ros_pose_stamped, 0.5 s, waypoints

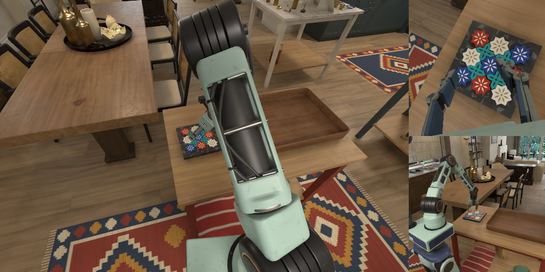R 577 115 110, 31 37 -87, 77 -63 1, 76. Base. Camera -3 129 762, 64 -5 -76, -8 -100 0
pose: {position: {x: 0.5768, y: 0.1147, z: 0.1099}, orientation: {x: -0.874, y: -0.416, z: -0.229, w: 0.104}}
gripper: {position: 0.0759}
base: {forward: 0.0000, left: 0.0000, turn_left: 0.000}

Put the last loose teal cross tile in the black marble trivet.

pose: {position: {x: 0.5821, y: 0.1076, z: 0.1520}, orientation: {x: -0.903, y: -0.348, z: -0.237, w: 0.086}}
gripper: {position: 0.1380}
base: {forward: 0.0000, left: 0.0001, turn_left: 0.000}
